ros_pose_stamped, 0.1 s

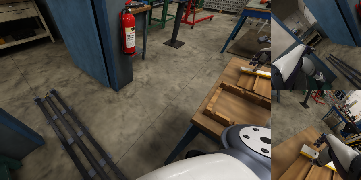R 304 -879 55, 1 -2 -100, 58 -81 3, 50, tips 15 14 125, 24 79 125, 6 79 126, -10 40 66, -21 39 59. L 441 395 264, 42 0 -91, -91 0 -42, 96, tips 15 12 123, 21 -106 124, 4 -106 125, -13 -107 122, -28 -104 102. Base. Camera 122 -36 435, 61 -31 -72, -45 -89 0
right_pose: {position: {x: 0.3037, y: -0.8794, z: 0.0553}, orientation: {x: 0.952, y: 0.306, z: 0.003, w: 0.013}}
right_gripper: {position: 0.0502}
right_thumb: {thumb_x: 0.0152, thumb_y: 0.0141, thumb_z: 0.1248}
right_index: {index_x: 0.0240, index_y: 0.0791, index_z: 0.1254}
right_middle: {middle_x: 0.0063, middle_y: 0.0794, middle_z: 0.1256}
right_ring: {ring_x: -0.0097, ring_y: 0.0400, ring_z: 0.0657}
right_little: {little_x: -0.0211, little_y: 0.0386, little_z: 0.0594}
left_pose: {position: {x: 0.4414, y: 0.3950, z: 0.2640}, orientation: {x: -0.690, y: 0.691, z: -0.154, w: 0.153}}
left_gripper: {position: 0.0960}
left_thumb: {thumb_x: 0.0150, thumb_y: 0.0120, thumb_z: 0.1231}
left_index: {index_x: 0.0211, index_y: -0.1057, index_z: 0.1242}
left_middle: {middle_x: 0.0040, middle_y: -0.1062, middle_z: 0.1253}
left_ring: {ring_x: -0.0126, ring_y: -0.1069, ring_z: 0.1215}
left_little: {little_x: -0.0282, little_y: -0.1044, little_z: 0.1022}
base: {forward: 0.0000, left: 0.0000, turn_left: 0.000}

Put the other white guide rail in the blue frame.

right_pose: {position: {x: 0.2644, y: -0.9099, z: 0.0548}, orientation: {x: 0.951, y: 0.310, z: 0.001, w: 0.010}}
right_gripper: {position: 0.0520}
right_thumb: {thumb_x: 0.0152, thumb_y: 0.0131, thumb_z: 0.1248}
right_index: {index_x: 0.0239, index_y: 0.0797, index_z: 0.1254}
right_middle: {middle_x: 0.0063, middle_y: 0.0804, middle_z: 0.1256}
right_ring: {ring_x: -0.0097, ring_y: 0.0404, ring_z: 0.0652}
right_little: {little_x: -0.0213, little_y: 0.0390, little_z: 0.0591}
left_pose: {position: {x: 0.4411, y: 0.3947, z: 0.2641}, orientation: {x: -0.690, y: 0.691, z: -0.153, w: 0.153}}
base: {forward: -0.0001, left: 0.0000, turn_left: 0.000}
